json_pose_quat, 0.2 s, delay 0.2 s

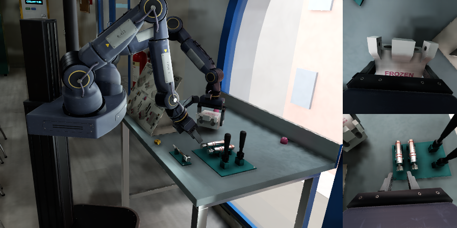R 501 -109 73, 54 30 -78, 49 -87 0, 38. L 572 152 51, 0 0 -100, -92 39 0, 104. Base. Camera 449 -1210 563, -5 94 -34, 100 6 4
{"right": {"position": [0.501, -0.109, 0.073], "rotation": [0.082, -0.914, -0.238, -0.318], "gripper": 0.038}, "left": {"position": [0.572, 0.152, 0.051], "rotation": [0.002, 0.553, -0.833, -0.001], "gripper": 0.104}, "base": [0.000, 0.000, 0.000]}

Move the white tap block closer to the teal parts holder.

{"left": {"position": [0.576, 0.146, 0.024], "rotation": [-0.001, 0.485, -0.875, 0.000], "gripper": 0.094}, "base": [0.000, 0.000, -0.001]}
